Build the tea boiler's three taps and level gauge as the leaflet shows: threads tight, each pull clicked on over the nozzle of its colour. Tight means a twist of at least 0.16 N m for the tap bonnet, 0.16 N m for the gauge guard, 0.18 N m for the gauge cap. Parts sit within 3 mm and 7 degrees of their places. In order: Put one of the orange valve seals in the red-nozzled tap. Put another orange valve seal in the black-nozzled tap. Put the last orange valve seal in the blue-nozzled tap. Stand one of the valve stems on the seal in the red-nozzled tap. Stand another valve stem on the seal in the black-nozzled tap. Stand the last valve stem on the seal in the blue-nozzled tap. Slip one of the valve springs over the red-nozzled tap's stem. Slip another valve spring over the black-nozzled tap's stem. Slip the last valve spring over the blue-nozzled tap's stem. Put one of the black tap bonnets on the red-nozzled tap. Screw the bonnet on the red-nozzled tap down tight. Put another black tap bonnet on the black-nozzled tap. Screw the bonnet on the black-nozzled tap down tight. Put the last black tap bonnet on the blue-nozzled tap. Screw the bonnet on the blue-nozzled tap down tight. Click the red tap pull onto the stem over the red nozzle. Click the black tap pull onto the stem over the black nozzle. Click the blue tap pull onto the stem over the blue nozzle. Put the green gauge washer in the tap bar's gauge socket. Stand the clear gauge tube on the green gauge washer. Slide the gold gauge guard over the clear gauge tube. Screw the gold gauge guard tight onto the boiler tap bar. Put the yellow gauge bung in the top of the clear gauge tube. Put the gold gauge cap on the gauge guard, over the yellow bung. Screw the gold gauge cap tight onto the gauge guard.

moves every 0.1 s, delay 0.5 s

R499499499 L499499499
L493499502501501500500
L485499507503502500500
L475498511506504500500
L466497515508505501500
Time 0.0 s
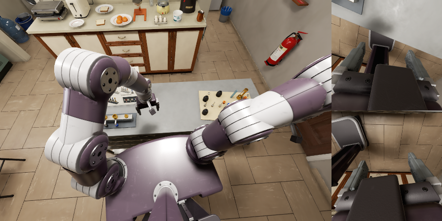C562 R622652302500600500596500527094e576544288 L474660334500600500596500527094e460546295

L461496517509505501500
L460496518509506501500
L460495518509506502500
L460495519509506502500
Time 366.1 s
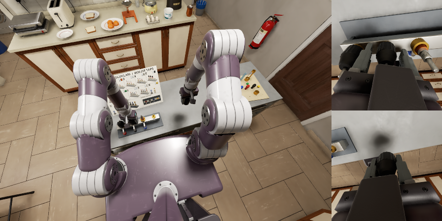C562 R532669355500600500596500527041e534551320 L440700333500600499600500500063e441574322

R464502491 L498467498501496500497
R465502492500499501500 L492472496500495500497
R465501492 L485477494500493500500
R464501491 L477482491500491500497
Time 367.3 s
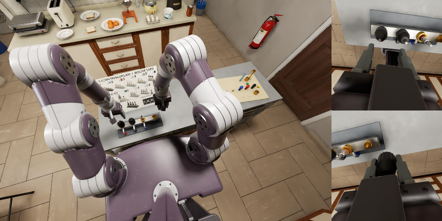C562 R493673346501600500596499527041e512554317 L426672328501600500597499524057e433550304

R465503491 L467497490
R467505492 L467497490
R471506493 L468497490499500501497
R481508495 L475498492
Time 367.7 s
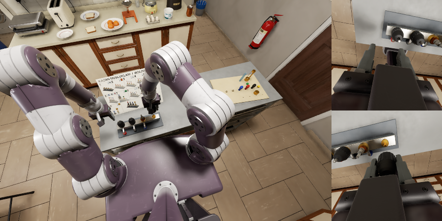C562 R477674343501600500596499527041e503557315 L412670323501600501596499528051e424548299

R492509498 L484499495
R499506499 L493499497
hold
L501499499
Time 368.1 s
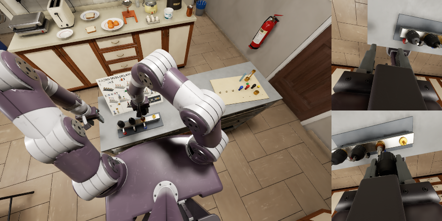C562 R463676339501600500596499527041e494562313 L398669319501600501596499527044e416548295

hold
hold
hold
R501499500 L502498500
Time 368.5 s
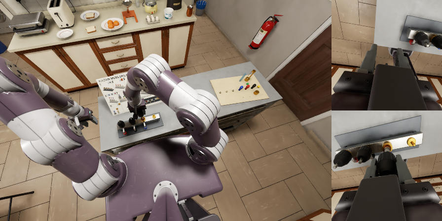C562 R459680339500600500596500527041e490565313 L392668317500600500596500527044e412549292

hold
R502499500 L502499500
hold
hold
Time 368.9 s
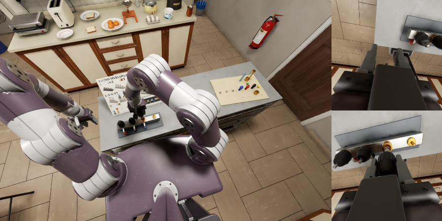C562 R459680339500600500596500527041e490565313 L391669317500600500596500527044e412549293

hold
hold
R502500499
R503501499
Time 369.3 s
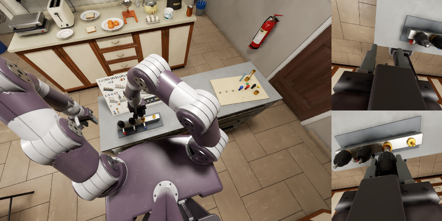C562 R459680339500600500596500527041e490565313 L392668317500600500596500527044e412549293

R502502499
R501503499
R501504499
R501505499
R501504499
R501504499
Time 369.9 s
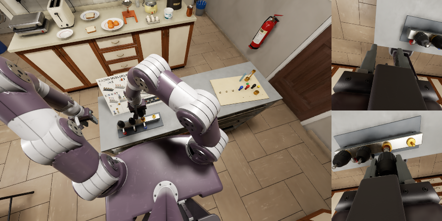C562 R459680339500600500596500527041e490566313 L392668317500600500596500527044e412549293

R501504500500499501500
R501504500
R501504499500500500500
R501505499
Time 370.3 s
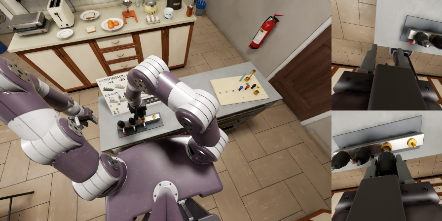C562 R459682339501600500596500527041e489567314 L392668317500600500596500527044e412549293

R502505499
R502504499
R501504499
R501505499
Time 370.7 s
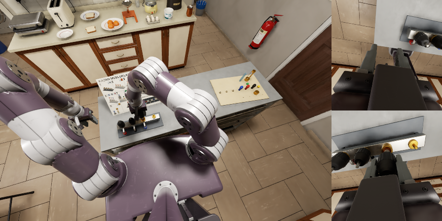C562 R459685339500600500596500528041e489569315 L392668317500600500596500527044e412549293

R501505499
R501504499
R502504500
R502504500
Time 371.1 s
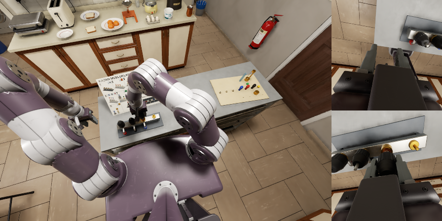C562 R459687339500600500596500528041e488570315 L392668317500600500596500527044e412549293

R501505499
R501505499
R501504499
R501504500
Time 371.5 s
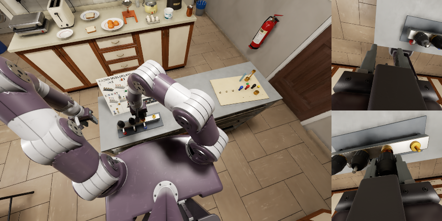C562 R459689338500600500596500528041e487572316 L392668317500600500596500527044e412549293

R501504500
R501504499
R501505499
R501505499
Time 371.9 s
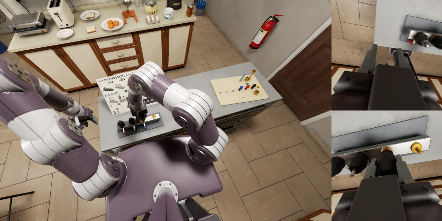C562 R459692339500600500596500528041e487574316 L392668317500600500596500527044e412549293

R501504499
R501504499
R502504499
R502504500
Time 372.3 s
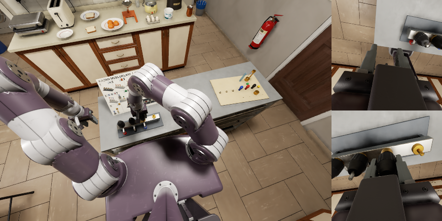C562 R459694339500600500596500528041e486576317 L392668317500600500596500527044e412549293

R501504500
R501504500
R501504499
R501499499
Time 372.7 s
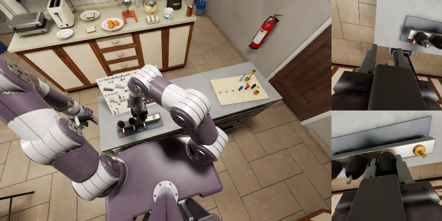C562 R459697338500600500596500528041e485578317 L392668317500600500596500527044e412549293

hold
hold
hold
hold
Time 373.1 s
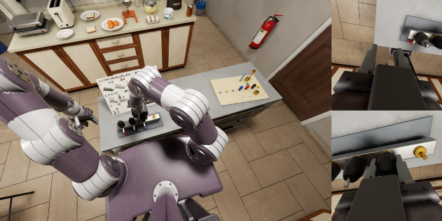C562 R459698339500600500596500528041e485580318 L392668318500600500596500527044e412549293

hold
R501499500500505500500
R501500500500520500500
R501500500500533500500
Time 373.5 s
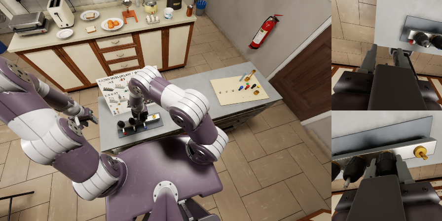C562 R459698338500600500596500528041e485579318 L392668317500600500596500527044e412549292

R501501499500538501500
R501501499500539500500
R501501499500539500500
R501500499500539500500
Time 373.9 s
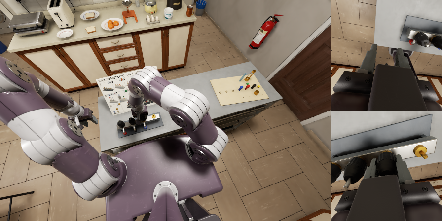C562 R459698339500600500598500521041e485580318 L392668317500600500596500527044e412549293

R501500499500539500500
R501500499501539500500
R501500499501539500500
R501501499500539501500
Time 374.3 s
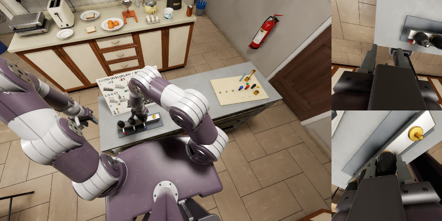C562 R459699339500600500593500464041e485580318 L392668318500600500596500527044e412549293

R502500499500540501500
R502500499500540500500
R502500499500539500500
R502501498500534500500
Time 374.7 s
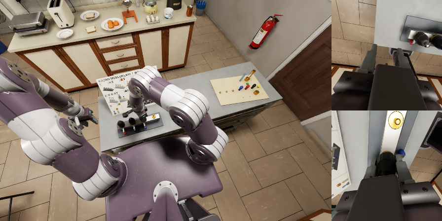C562 R459699339500600500557500418041e485580318 L392668318500600500596500527044e412549293

R502501498500519500500
hold
hold
R501499499500500500514
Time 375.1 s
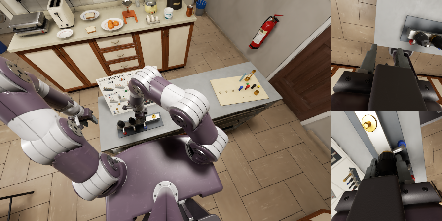C562 R459699338500600500500500400041e485580318 L392669317500600500596500527044e412549293

R501499499500500500510
hold
hold
hold
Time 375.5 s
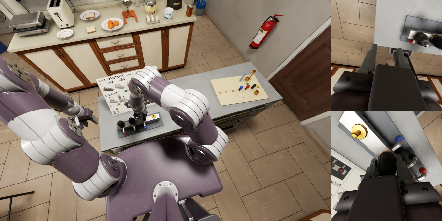C562 R459699338500600500475500403041e485580318 L392668317500600500596500527044e412549292

hold
R501500499500499500500
R501500498500484500500
R501499499500462500500
R501499499500450500500
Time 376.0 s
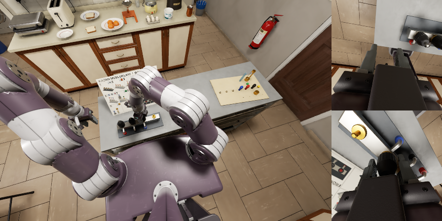C562 R459699338500600500475500403051e485580318 L392668317500600500596500527044e412549293

R501499499500447500500
R502499499500446500500
R502499500500446500500
R501500500500447500500
R501499500499447500500
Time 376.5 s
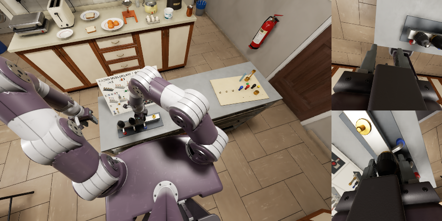C562 R459699338500600500503500400051e485580318 L392668317500600500596500527044e412549293

R501499499499446500500
R501499499500446500500
R501500499500447500500
R501499499500447500500
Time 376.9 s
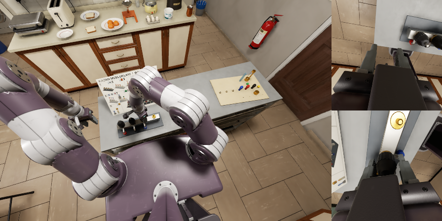C562 R459699338500600500575500434051e485580318 L392668317500600500596500527044e412549293

R501499499500447501500
R502499499500446500500
R502499500500447500500
R501499500500447500500
